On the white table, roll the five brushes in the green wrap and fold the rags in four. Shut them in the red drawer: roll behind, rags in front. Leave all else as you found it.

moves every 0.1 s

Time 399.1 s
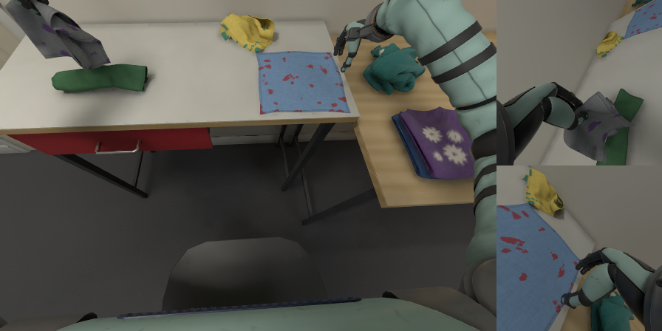C566 R563582368500600502495498600050t512508605i518570606m503571605e608561286 L395550355502600505459505409000t514463602i517451605m503453604e381546272 E497552

L461499496501487500500
L464502496502489500500
L464503497502490500500
L463503498502490501500
L463502497502490501500
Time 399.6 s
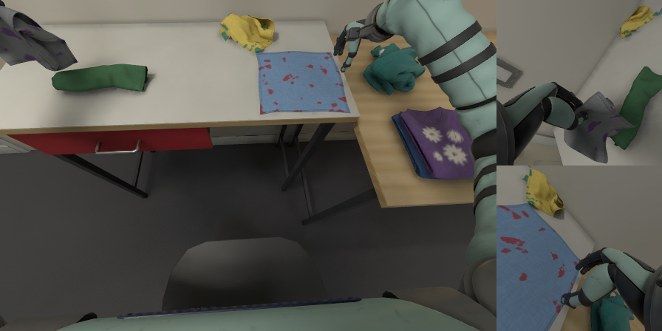C566 R563582368500600502495498600050t512508605i518570606m503571605e608561286 L374551355501600508480508402000t514463602i517451605m503453604e378545267 E497552

L464503496502490500500
L464503496502490500500
L465503497502491501500
L472505498502493501500
L478508497503495501500
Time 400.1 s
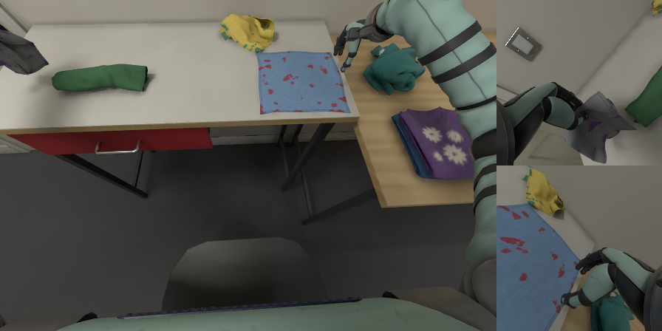C566 R563582368500600502495498600050t512508605i518570606m503571605e608561286 L355554354500599512496512401000t514463602i517451605m503453604e377544265 E497552

L481509496503495501500t504473484
L482508496503496500500
L482509496503496500500
L483509496503496501500i499523489
L490505497
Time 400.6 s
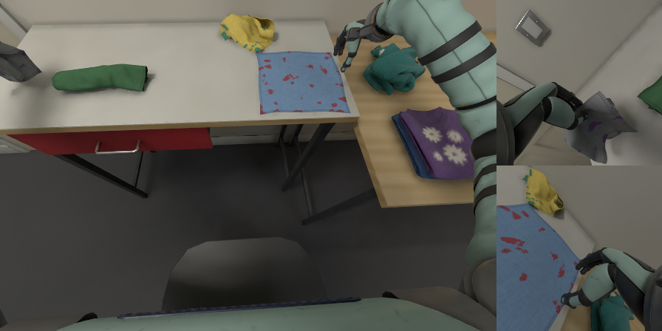C566 R563582368500600502495498600050t512508605i518570606m503571605e608561286 L344560353499599517504517402000t514462602i517451605m503453604e375547263 E497552

L498500498
Lm501510495
hold
hold
Lm502510495
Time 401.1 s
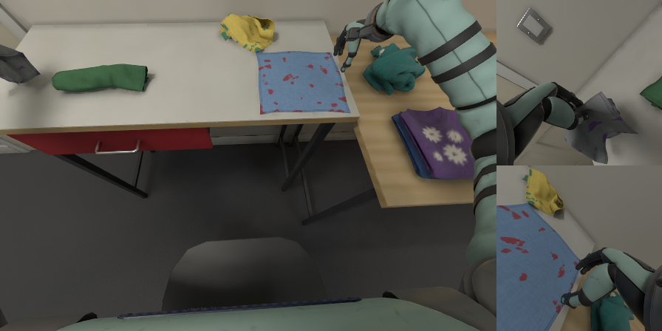C566 R563582368500600502495498600050t512508605i518570606m503571605e608561286 L343561353498598517504517402000t514463602i518451605m502454604e375547263 E497552

L502498499
L503498499501500500500
hold
hold
hold
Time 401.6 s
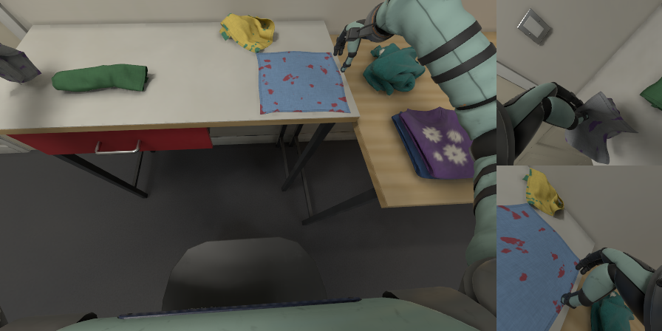C566 R563582368500600502495498600050t512508605i518570606m503571605e608561286 L344561353498598518504518402000t514463602i518451605m502454604e375548262 E497552

hold
hold
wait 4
E501500
E514498
E541495
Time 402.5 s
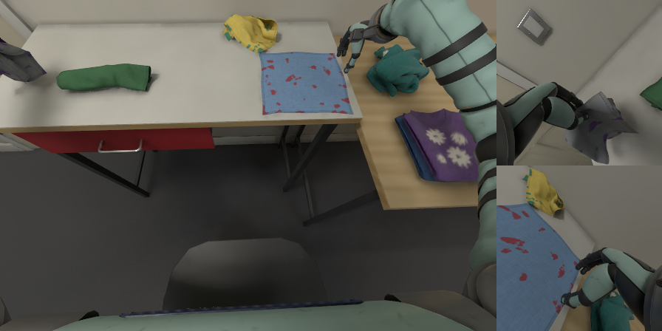C565 R567582366500600502498498600050t512508605i518570606m503571605e610561283 L347561357499598518501518402000t514463602i518451605m502454604e376548266 E498551

E572491
E592488
E592488
E570491
hold
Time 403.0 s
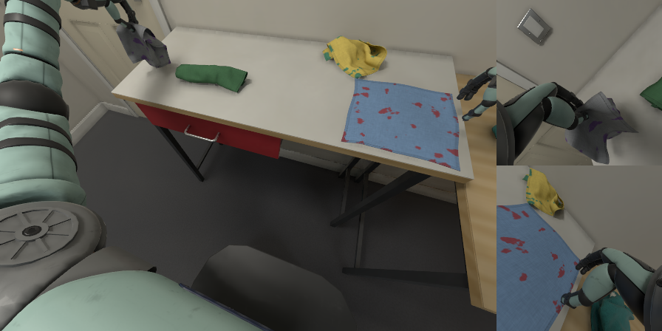C561 R616583326501600502538498592050t512508605i518570606m503571605e621562233 L411562407506598517461518410000t514463602i518451605m502454604e401549312 E523548

hold
hold
hold
hold
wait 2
L499504494502500499500
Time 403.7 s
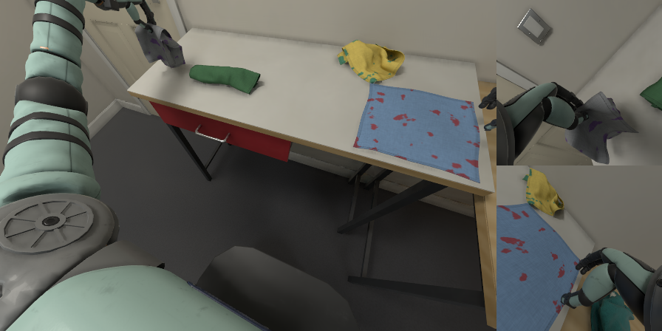C560 R619583322501600501541498591050t512508605i518570606m503571605e621562229 L417562409507598517458519411000t514463602i518451605m502454604e403549315 E525548

L497511489505500498500
L496514488506500497500
L495514489505500497500
L495514490505500497500i498523488
L495514489505500497500e490520487
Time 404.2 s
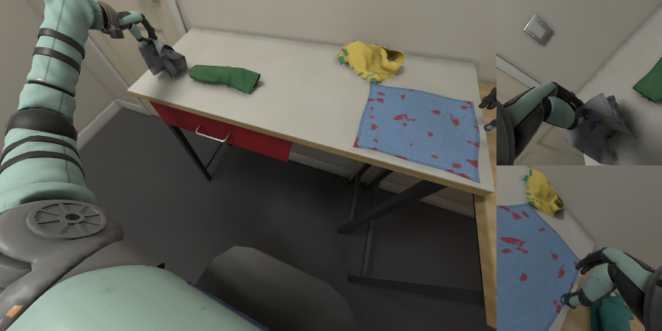C560 R620583322501600502541498591050t512508605i518570606m503571605e621562229 L415571405512596527460530413000t514463602i518451605m502454604e393558306 E525548

L495513487505500498500t503472483e489520484
L494513486505500498500t503472483e488516483
L494512485505500497500
L494511485505500497500
L494511485505500498500
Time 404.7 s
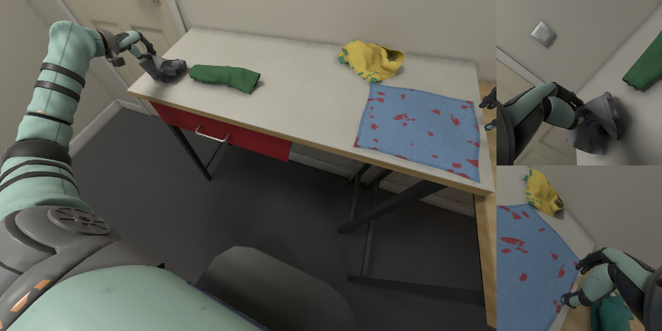C560 R619583322501600502541498591050t512508605i518570606m503571605e622562229 L412578398516592537462540417000t514463602i519451605m503454604e386567295 E525548

L495512485505500498500
L495512486505500498500
L495512487505500497500
L495511487505501497500
L494510486504501498500
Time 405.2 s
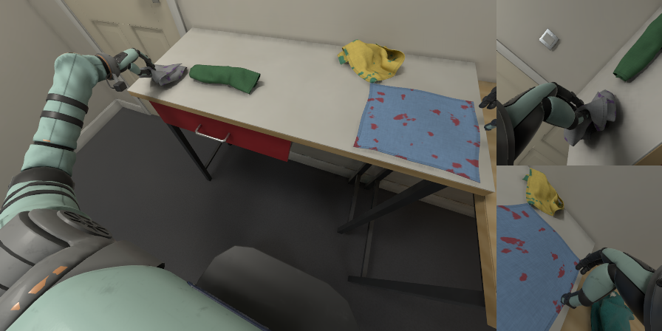C560 R619583322501600501541498591050t512508605i518570606m503571605e621562229 L409585391520587545463549421000t515463602i519451605m503454604e383576285 E525548

L494509485504500498500
L494508485504500498500
L494508485504500498500
L494508486504500498500
L494509486504500498500
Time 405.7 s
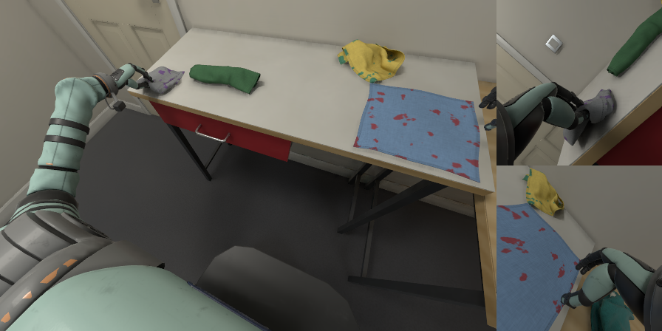C560 R620583322501600502541498591050t512508605i518570606m503571605e621562229 L405591384523583552465556425000t515463602i519451605m503454604e382584276 E525548

L496508485504500498500
L496506486504500499500
L496503487503500499500
L495502487502500499500
L496502488502500499500
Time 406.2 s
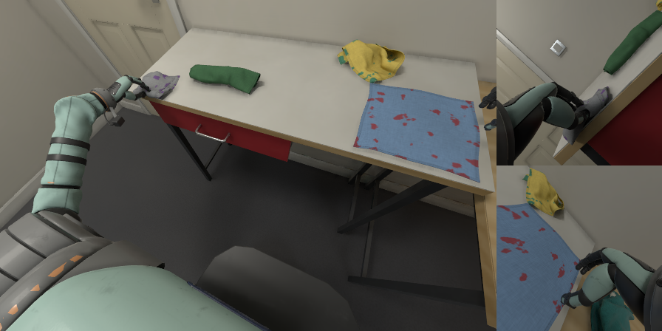C560 R620583322501600502541498591050t512508605i518570606m503571605e621562229 L403594377524579556467561429000t515463602i519451605m503454604e383590267 E525548

L497500492
hold
hold
hold
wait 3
L499499496
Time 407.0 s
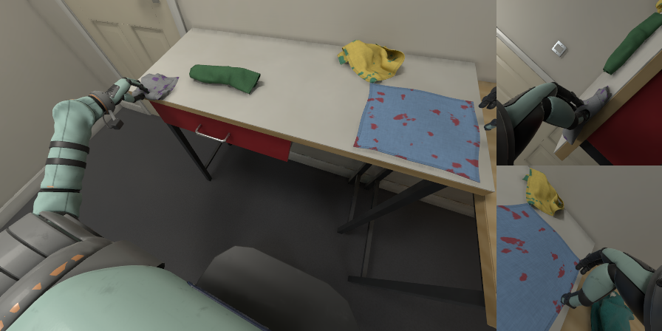C560 R620583322501600502541498591050t512508605i518570606m503571605e621562229 L402594376525578557467562429000t515463602i519451605m503454604e383591265 E525548

L497500493i497523489
L498500494t502480489i498518492m501506496
Lt499495498i498508497m501501499
Lt499506502i500501500m501497501
Lt499509502i502499500m501496501
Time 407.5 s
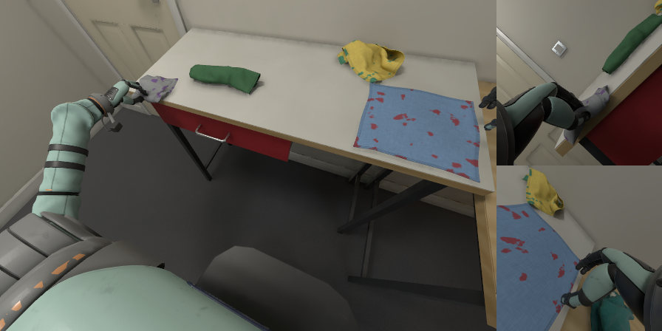C560 R620583322501600501541498591050t512508605i518570606m503571605e621562229 L402595374525578557467562429002t513466603i517451605m503452605e383592264 E525548

Lt499513502i502495500m501493501
L500498499m500494501
Lt500504500i500497500m500497500
Lt500501500i499498500m500499500
Lt500502500i499496500m500497500
hold
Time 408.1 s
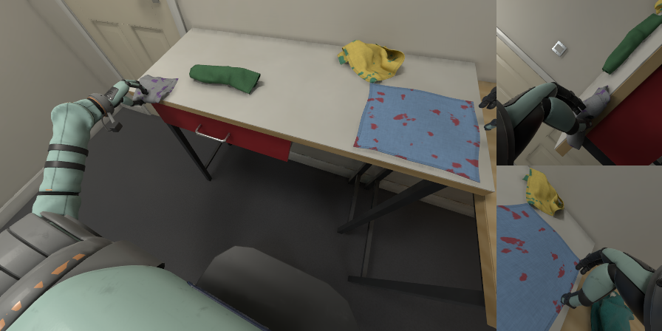C560 R620583322501600501541498591050t512508605i518570606m503571605e621562229 L402595374525578557467562429018t513476605i517446605m504446605e383592264 E525548

hold
hold
hold
Lt500502500i500499500m500498500
Lt500504500i500497500m500496500
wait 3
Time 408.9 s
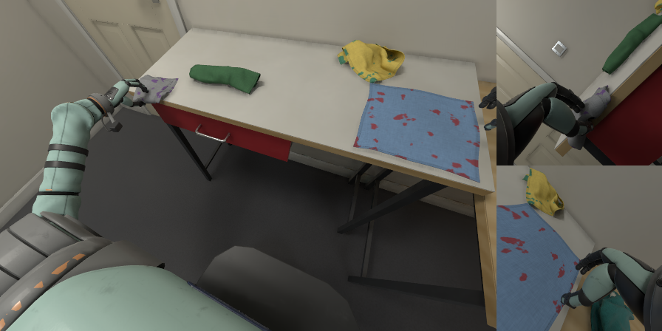C560 R620583322501600501541498591050t512508605i518570606m503571605e621562229 L402595374525578557467562429029t512481605i517440605m504440606e383592264 E525548

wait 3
L500498498t500502500i500498500m500499500
L498497493m500498500
L496496488
L495497487t500503500i500497500m500497500
L494498487t500502500i500498500m500498500
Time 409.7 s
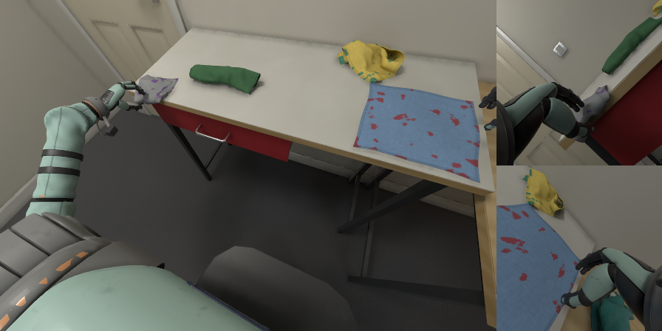C560 R620583322501600502541498591050t512508605i518570606m503571605e621562229 L400594370525578557467562429035t512484605i517437605m504437606e382592260 E525548

L494497487t501504500i500497500m500497500
L496496487t501502500i500499500m500499500
L498492488497500501500t500505500i500496500m500496500
L501487489495500502500t500502500i500498500m500498500
L502485489494500503500t500505500i500495500m500495500
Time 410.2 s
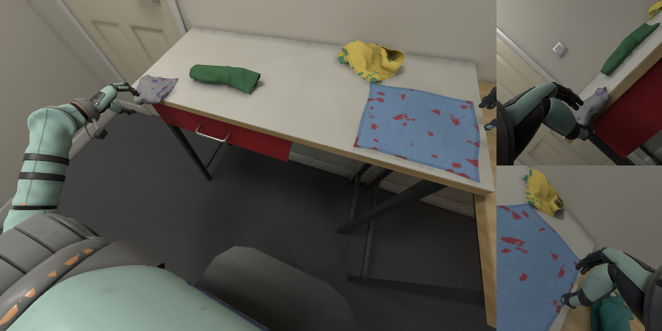C560 R620583322501600502541498591050t512508605i518570606m503571605e621562229 L398591363523582553466558426043t513488605i518433605m504433606e379588254 E525548

L501486490494501503500i500496500
L501491493
L501496497499500500500
hold
hold
hold
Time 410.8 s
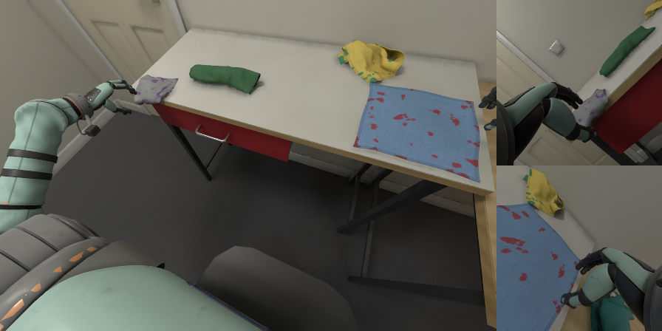C560 R620583322501600501541498591050t512508605i518570606m503571605e621562229 L399588361522584549465554423049t513491605i518430605m504430606e375583253 E525548

hold
L499498499
hold
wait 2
E492500
E467502
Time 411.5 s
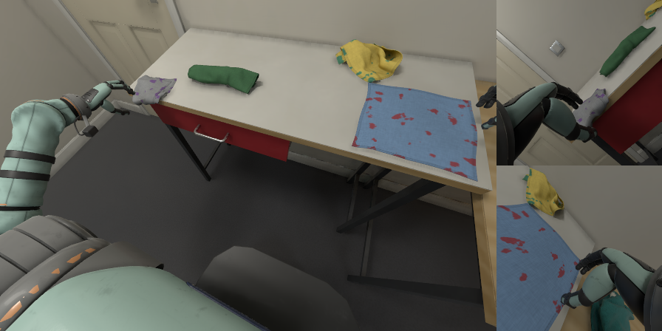C560 R618583324501600502540498592050t512508605i518570606m503571605e621562231 L396588359521584550466554423049t513491605i518430605m504430606e375582251 E524548

E435504
E407505
E395506
E405506
E434504
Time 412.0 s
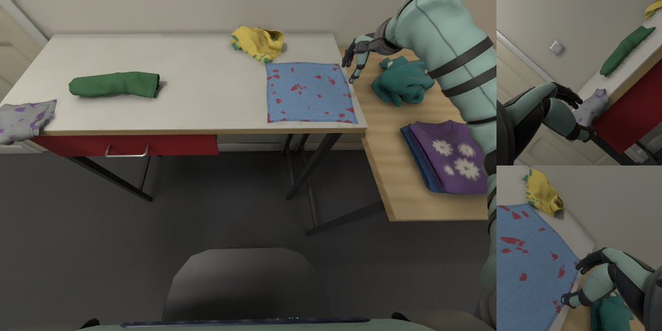C564 R563582368500600502494498600050t512508605i518570606m503571605e608562286 L349588300496584554504554416049t513491605i518430605m504430606e379582194 E497550

hold
hold
hold
hold
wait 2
L511487507496500500500t500501500i500499500m500499500e491488504
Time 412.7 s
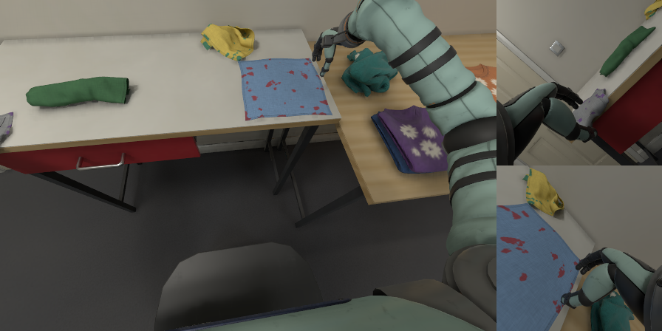C564 R552582373500600502487498599050t512508605i518570606m503571605e603562295 L344588288492584553510554416049t513491605i518430605m504430606e382582185 E492550

L522476514492500499500t500502500i500498500m500498500e482472507
L526471516491500499500e480466509
L525473514492500499500e482468513
L516483507495500499500e492494514
Le503523518
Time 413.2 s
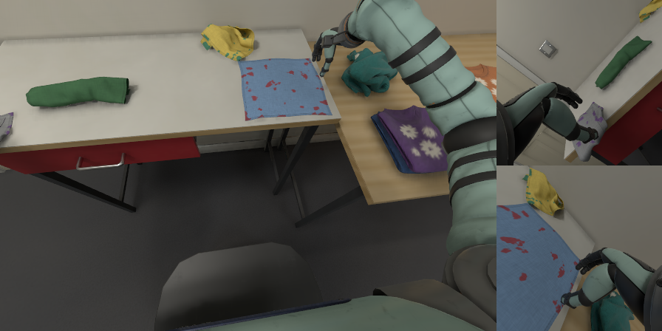C564 R552582372500600502487498599050t512508605i518570606m503571605e603562295 L355576295494591541512541410053t513493605i518428605m504428606e374570189 E492550

L501497500e508535522
Le510535525
L504495502499500500500t500501500i500499500m500499500e506524525
L515484509495500500500e492495521
L526476516492500499500e481472518
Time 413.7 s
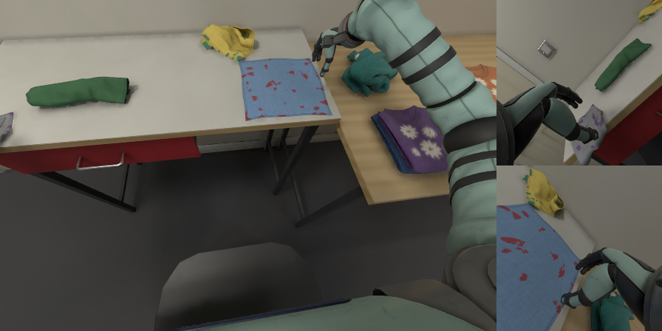C564 R552582372500600502487498599050t512508605i518570606m503571605e603562295 L358573297494592538512538408054t513494605i518427605m504428606e376581201 E492550

L533481520493501499500e482469518
L537489522495501499500e486473520
L538493523495500499500e488474523
L537495525495501499500
L537494526495501499500
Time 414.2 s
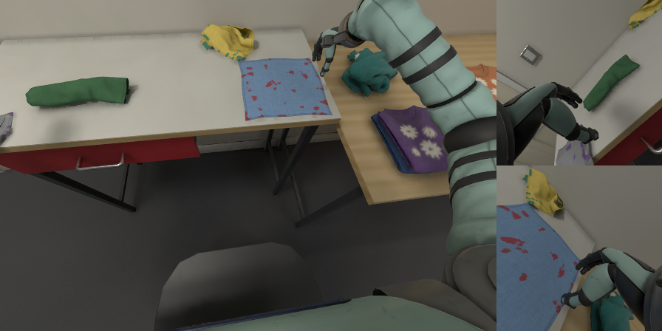C564 R552582372500600502487498599050t512508605i518570606m503571605e603562295 L377568310496596526512527404054t513494605i518427605m504427606e368565212 E492550

L537493525495501499500
L537493524496501499500e496469533
L537494523496501499500e500476537
L537493523496501499500e504485543
L537493524496501498500e509496549
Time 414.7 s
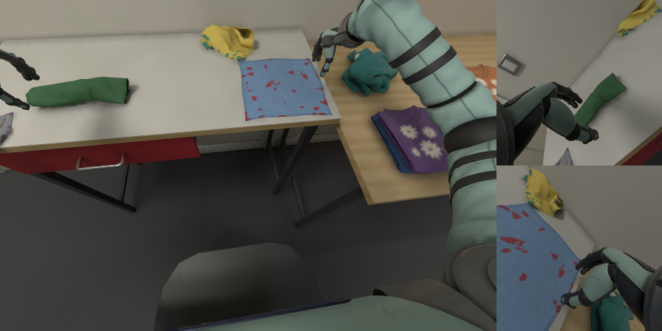C564 R552582372500600502487498599050t512508605i518570606m503571605e603562295 L397565323496599517511517402054t513494605i518427605m504427606e366549231 E492550

L539494524495501498500e513503552
L541495523496501499500e517505551
L545498520497501499500e520507548
L548501518e523508545
L548503519499501499500e526508544
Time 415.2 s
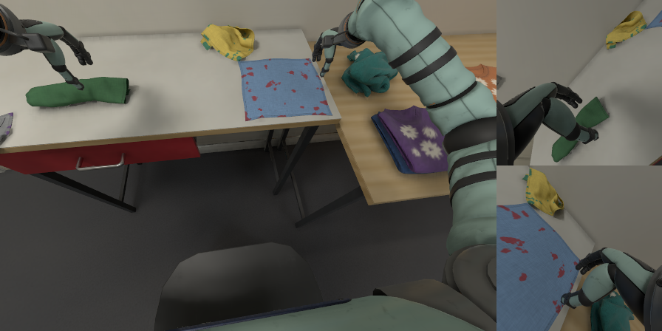C564 R552582372500600502487498599050t512508605i518570606m503571605e603562294 L419565336498600509511509401054t513494605i518427605m504427606e375551257 E492550

L548503519499501499500e529506542
L548503517499500500500e531504539
L548502516499500500500e534502536
L548503517499501499500e536503534
L548503518499501499500e539503532
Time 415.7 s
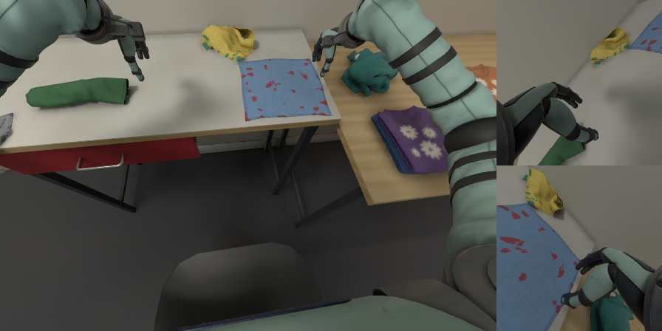C564 R552582372500600502487498599050t512508605i518570606m503571605e603562294 L446567346498600506510506401054t513494605i518427605m504427606e393552278 E492550

L548503518499500499500
L548502518499500499500
L546503518499500499500
Ri500501500 L544505516499500499500
R498500498 L540509511
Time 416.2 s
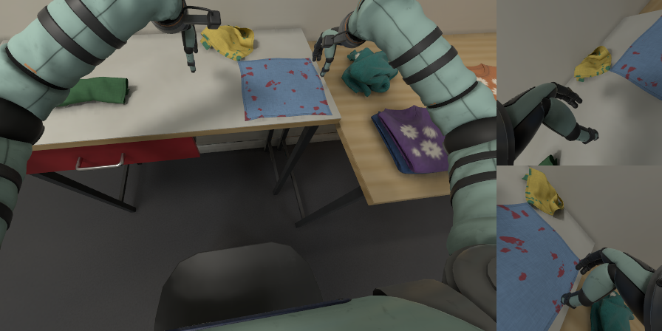C564 R552582372500600502487498599050t512508605i518570606m503571605e603561294 L472570356499600502511502401054t513494605i518427605m504427606e415550291 E492550

R497502497500501501500t500499500i500502500m500501500 L537513507
R497502497 L535516506
R497502497500501500500t500498500m500502500 L534516507
R497502498 L535517508
R498502498i500501500 L535518508
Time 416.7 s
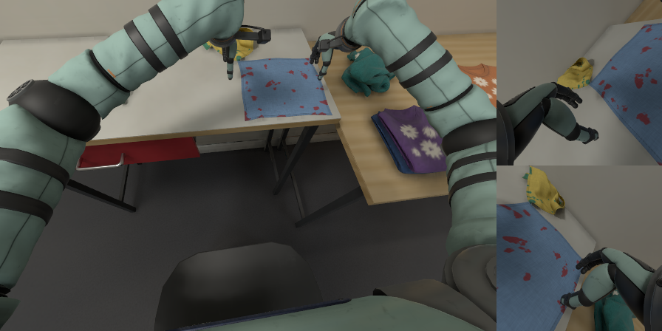C564 R551584371499600502488498599053t512507605i518572606m503572605e603563294 L492579361499600502511502401054t513494605i518427605m504427606e434553295 E492550

R499502498500501500500 L534517506
R498503498 L528515504
R498505498 L514512501
R498507499 L502510500
R498508499 L498509499
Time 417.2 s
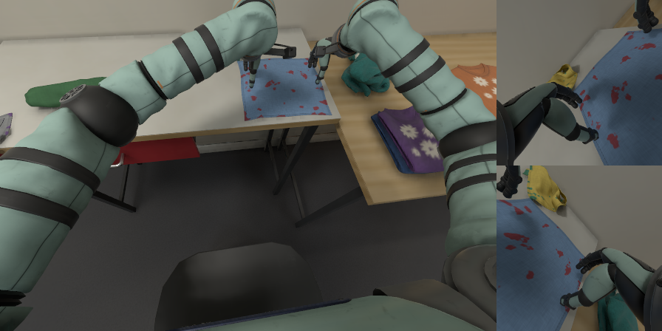C564 R551588371499600502489498599054t512506605i518573606m503573605e602564293 L504587364499600502510502401054t513494605i518427605m504427606e446555295 E492550

R499507499 L498507498
R500503499
hold
hold
hold
hold
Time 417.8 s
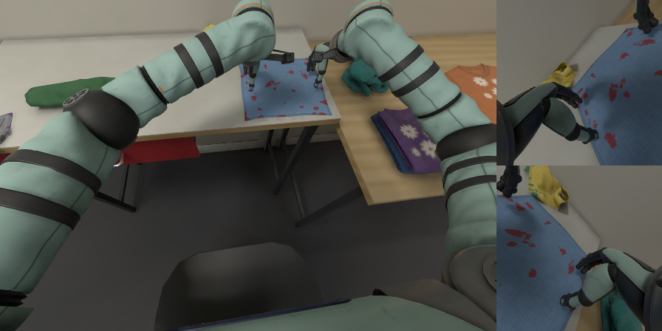C564 R551590371499600502489498599054t512506605i518573606m503573605e603566293 L504589364500600502510502401054t513494605i518427605m504427606e446556295 E492550

hold
L498499498
L497499498
hold
hold
R499502499 L499502499
